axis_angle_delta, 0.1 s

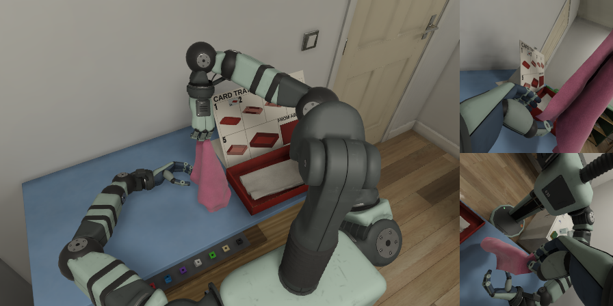R 484 -2 376, 37 9 -93, -91 22 -34, 0, tips 14 38 102, 17 47 104, 4 40 104, -11 39 102. L 538 31 161, -65 -73 -21, -75 67 0, 38, tips 12 -14 104, 18 -65 105, 3 -64 105, -10 -65 102. Base. Camera -88 207 911, 63 -32 -71, -45 -89 0

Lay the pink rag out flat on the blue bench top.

right position: 0.0 0.0 0.0; thumb: 0.0 1.2 -0.6; index: 0.0 -0.9 -0.4; middle: 0.1 -0.4 -0.2; ring: 0.0 0.0 0.0
left position: -0.6 -0.7 -0.2; thumb: 0.0 0.0 0.0; index: 0.0 0.0 0.0; middle: 0.0 0.0 0.0
base: 0.0 0.0 0.0
